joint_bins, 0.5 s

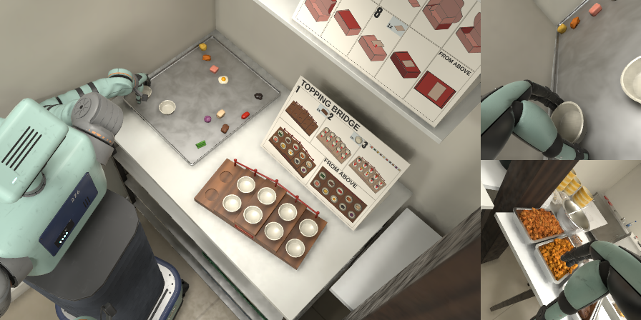R joints 82 84 -67 141 -142 92 -126, 388 -210 284, 0 0 -100, 100 0 0, 81, tips 13 -10 103, 18 89 104, 3 89 105. L joints -59 -1 53 121 41 -68 66, -123 570 27, 0 0 -100, 16 -99 0, 68, tips 13 1 105, 17 -79 106, 4 -79 105. Torso joints 324. Base. Camera 590 -222 1448, -18 44 -88, 90 44 3

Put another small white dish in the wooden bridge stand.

128 128 128 128 128 128 128 255 128 128 128 128 128 128 128 128 128 129 128 128 128 127 128 128 209 128 126 128 128 129 128 128 130 128 128 128 128 128
